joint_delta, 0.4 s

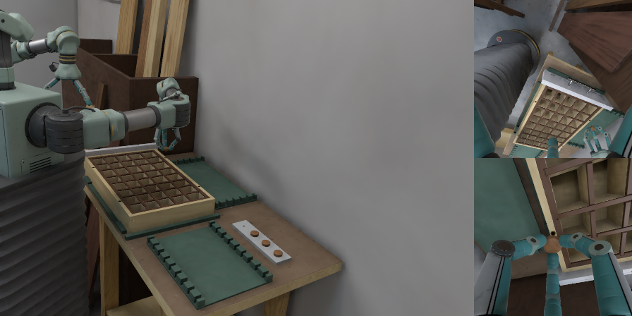R joints 92 21 -89 68 -126 112 84, 610 -140 118, 0 0 -100, -27 96 0, 22, tips 0 -19 146, 16 9 146, -17 9 147. L joints 103 43 -75 108 -127 139 43, 445 211 264, 0 -1 -100, 89 45 0, 142, tips 0 109 127, 95 -55 129, -95 -55 129. Torso joints 378. Base. Camera -691 -1046 715, 85 38 -37, 44 -89 11

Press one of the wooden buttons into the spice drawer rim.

R489497502497497488507485t500513494i486493492m516489491 Lt500500500i501499499m499499499 B500500500
